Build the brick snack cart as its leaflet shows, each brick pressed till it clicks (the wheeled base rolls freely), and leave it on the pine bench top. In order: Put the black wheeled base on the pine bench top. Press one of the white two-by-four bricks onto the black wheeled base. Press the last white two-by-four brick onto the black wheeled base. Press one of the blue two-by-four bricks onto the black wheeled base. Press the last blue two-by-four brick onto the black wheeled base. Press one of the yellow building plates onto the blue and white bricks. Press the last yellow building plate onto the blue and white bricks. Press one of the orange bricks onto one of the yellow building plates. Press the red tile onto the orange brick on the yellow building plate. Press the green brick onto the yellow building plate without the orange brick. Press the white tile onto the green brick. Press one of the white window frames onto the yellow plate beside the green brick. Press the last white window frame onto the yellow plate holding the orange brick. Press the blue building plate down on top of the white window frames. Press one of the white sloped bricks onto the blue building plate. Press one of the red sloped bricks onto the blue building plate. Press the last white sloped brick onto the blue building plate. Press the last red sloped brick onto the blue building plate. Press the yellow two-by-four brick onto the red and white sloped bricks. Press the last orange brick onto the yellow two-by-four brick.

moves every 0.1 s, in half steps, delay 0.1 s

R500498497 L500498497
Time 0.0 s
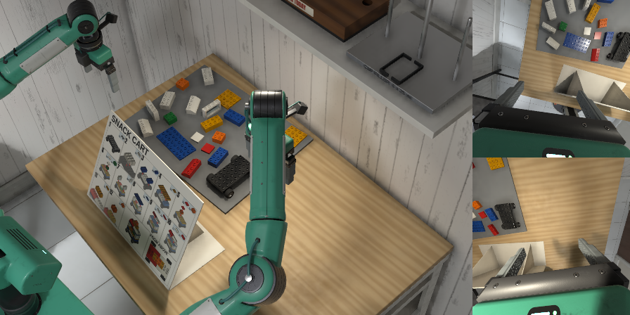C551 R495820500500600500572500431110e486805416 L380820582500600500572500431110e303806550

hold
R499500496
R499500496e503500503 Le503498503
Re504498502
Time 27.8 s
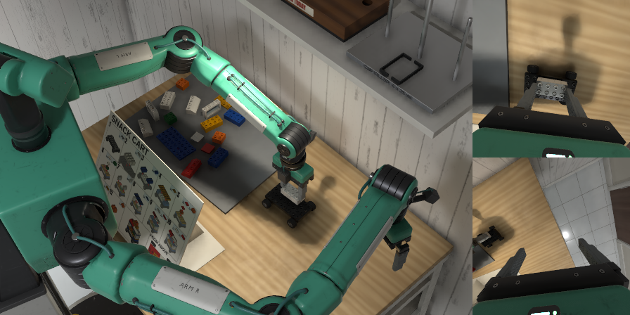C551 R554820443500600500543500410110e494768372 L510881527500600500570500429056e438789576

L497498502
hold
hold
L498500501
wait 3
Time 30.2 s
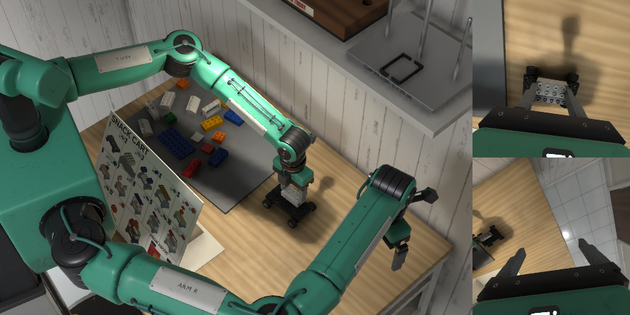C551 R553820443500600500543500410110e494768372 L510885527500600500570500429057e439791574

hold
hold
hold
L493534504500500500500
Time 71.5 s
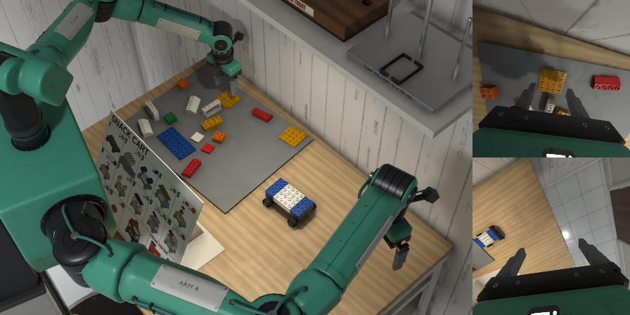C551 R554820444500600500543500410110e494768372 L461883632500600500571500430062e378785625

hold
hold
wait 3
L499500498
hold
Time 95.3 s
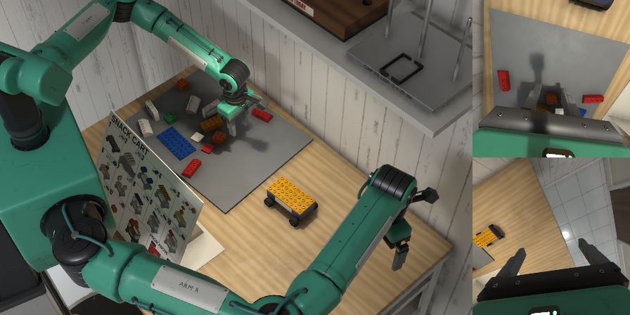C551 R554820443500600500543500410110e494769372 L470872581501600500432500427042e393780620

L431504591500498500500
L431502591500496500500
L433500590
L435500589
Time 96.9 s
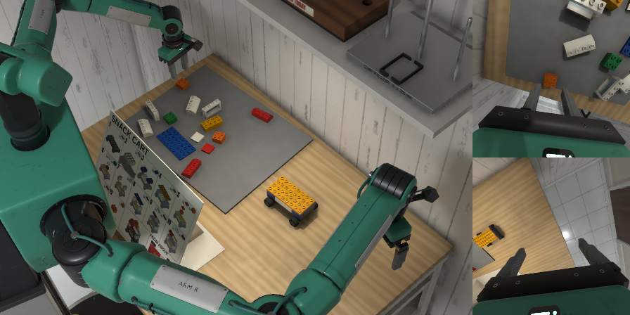C551 R554820444500600500543500410110e494769372 L422881649500600499436500423042e343780629

L499514498
hold
hold
hold
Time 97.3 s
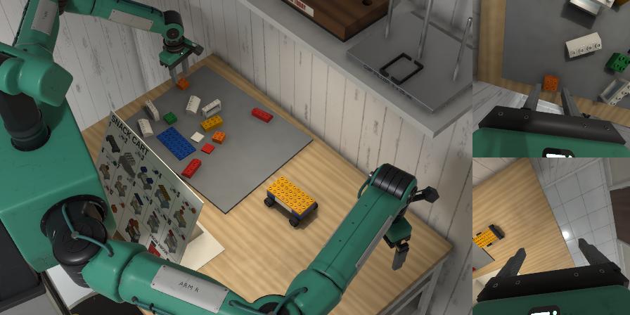C551 R554820444500600500543500410110e494769372 L422885649500600499436500423042e345781629

L499498498
hold
hold
L500498496
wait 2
L499498498
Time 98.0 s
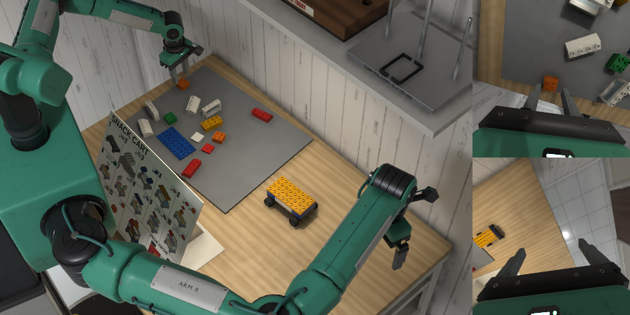C551 R554820444500600500543500410110e494769372 L423885649500600500436500423042e345781629

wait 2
L499518498
L499536498
L499538498
L497528499
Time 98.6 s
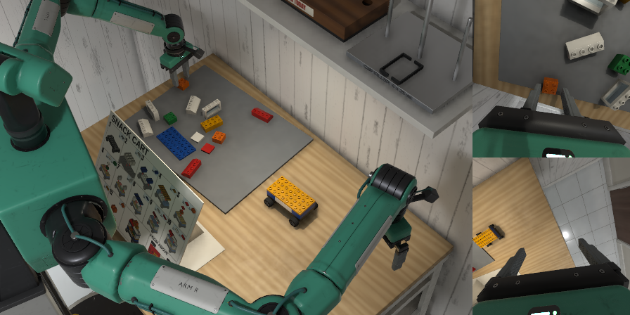C551 R554820444500600500543500410110e494769372 L423889649500600500436500423042e347783629

L497514499
L496506500
hold
L500498500
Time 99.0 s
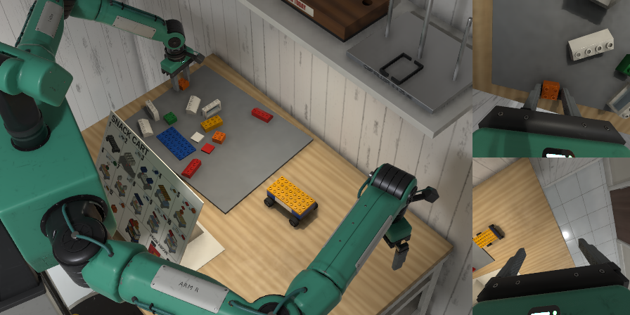C551 R554820444500600500543500410110e494769372 L422893649500600500436500423042e348784629

L500496500500500500460
L499496498500500500460
L499498498500500500464
L499498498
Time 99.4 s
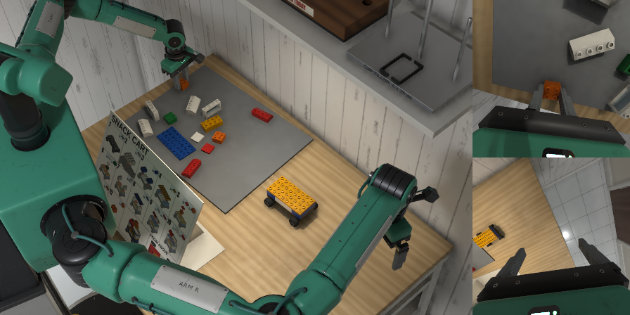C551 R554820444500600500543500410110e494769372 L423893649500600499436500423030e348784629

hold
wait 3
L506478490
L516460475
L533454452
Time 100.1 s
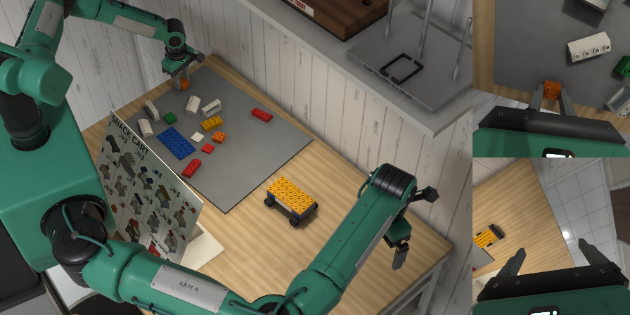C551 R554820444500600500543500410110e494769372 L424889647500600499436500423030e348783629

L545460429500502500500e528486501
L555464414e541486500
L557466409500502500500e552492499
L560468405500502500500e560494497
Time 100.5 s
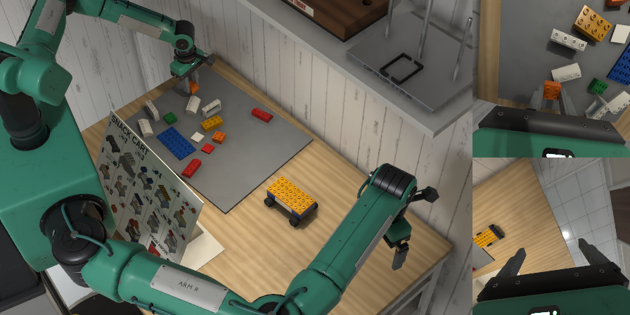C551 R554820444500600500543500410110e494768372 L434883633500600500436500423030e352781630

L561470404500502500500
L560474405500502500500
L557478404498504501500
L559478404e575498486
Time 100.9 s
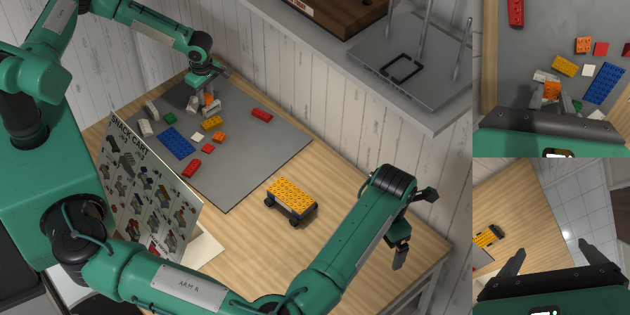C551 R554820444500600500543500410110e494768372 L447877613500600500434500424030e364780629

L561480404500502500500e585496480
L565480402e591496475
L565482402499502498500e586500470
L563484403e589502467
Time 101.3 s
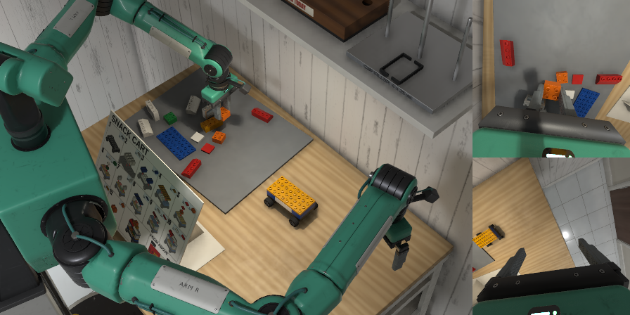C551 R554820444500600500543500410110e494768372 L463873590500600500433500426030e385779624

L563484403500502500500
L561484409500504500500
L562480413
L559488412e582504446
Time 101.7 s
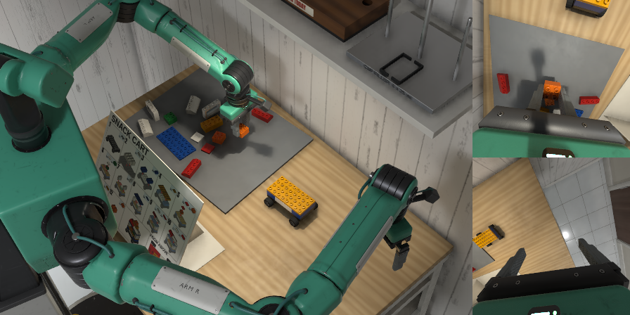C551 R554820444500600500543500410110e494769372 L477869571499600500432499427030e402780615

L561492409499502498500e583502440
L565494407
L567498406500504500500
L566494404
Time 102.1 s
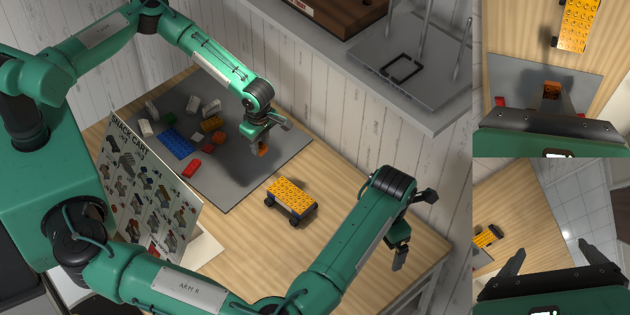C551 R554820443500600500543500410110e494769372 L490869553500600499431499428030e416780606

L559498404e573512416
L558498406501502497500e568510412
L560502410e561518409
L549512423499502498500e550526417
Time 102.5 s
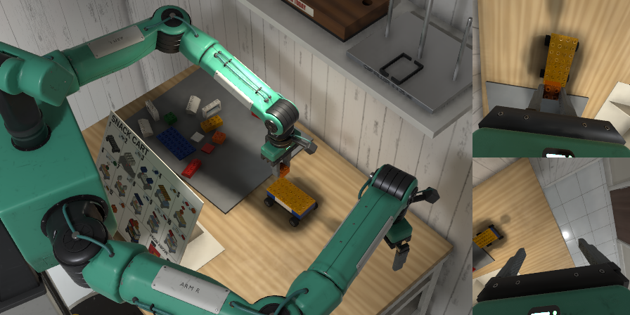C551 R554820443500600500543500410110e494768372 L505869531499600500429499429030e434784584

L537518438499502498500
L518528467
L502532492
L497528504
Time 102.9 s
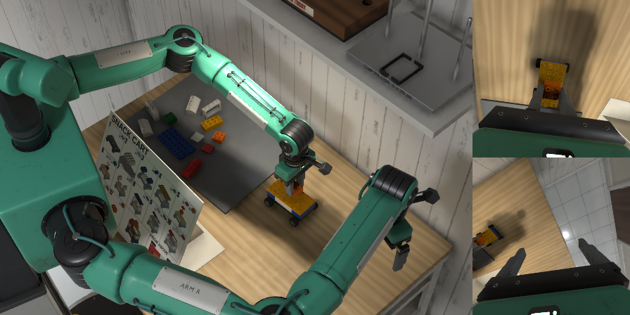C551 R554820443500600500543500410110e494768372 L511875522500600500429500430030e439789575

L497520502
L500512500
L500506500
L498502501
